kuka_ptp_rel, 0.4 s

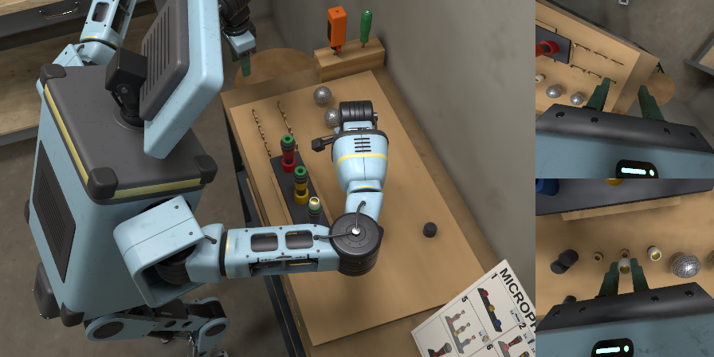R joints 116 33 -89 94 89 -91 67, 532 -151 79, 0 -1 -100, 9 100 -1, 21. L joints 149 46 -105 118 -66 88 -113, 421 198 209, 0 0 -100, 1 100 0, 50. Torso joints 405. Base. Camera 23 -818 1291, 22 52 -83, 88 -48 -6

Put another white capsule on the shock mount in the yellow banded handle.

R: PTP_REL {A1 1.33, A2 -0.06, A3 1.21, A4 -0.05, A5 1.26, A6 -1.84, A7 0.05}
R: GRIP(1.3)
